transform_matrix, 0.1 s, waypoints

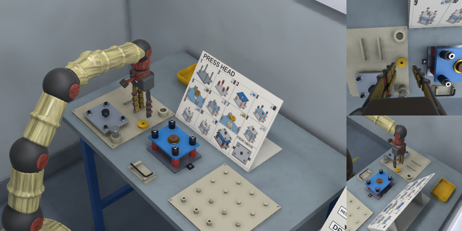R 694 66 95, 0 0 -100, -21 -98 0, 50. Base. Camera -514 -1051 1470, 59 47 -65, 62 -79 -1
matrix: 0.978 -0.209 0.004 0.694 -0.209 -0.978 0.002 0.066 0.003 -0.003 -1.000 0.095; gripper: 0.050
base: 0.000 0.000 0.000

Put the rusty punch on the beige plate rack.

matrix: 0.980 -0.199 -0.004 0.676 -0.199 -0.980 0.000 -0.011 -0.004 0.001 -1.000 0.139
